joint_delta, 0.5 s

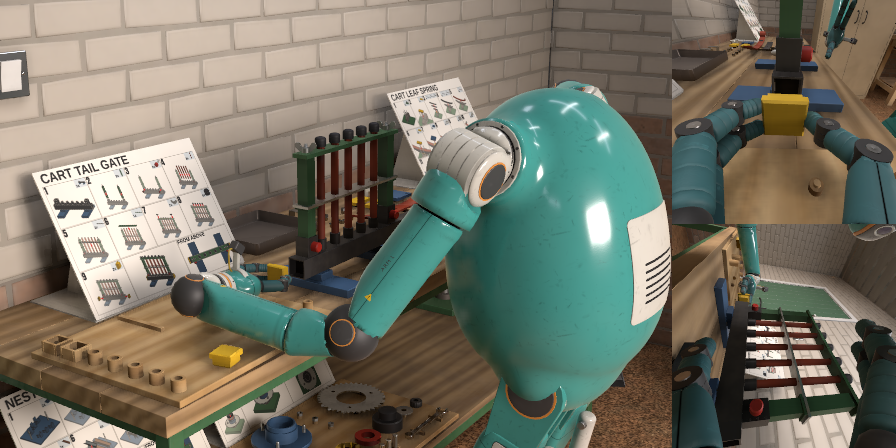R joints 68 79 -124 115 46 71 -10, 287 -174 963, 23 95 21, -24 -16 96, 126, tips 0 -75 146, 12 74 147, -12 74 147. L joints 24 27 14 76 -75 100 -172, 435 218 907, 4 -99 -14, -100 -4 -1, 34, tips 0 26 145, 12 -25 146, -12 -25 146. Torso joints 487. Base. Camera -721 1568 1523, 58 -77 -28, -80 -60 -1

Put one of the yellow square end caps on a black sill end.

Rt500500500i500500500m500500500 L498491490511494488504485t500481493i500514496m500514496 B500500500
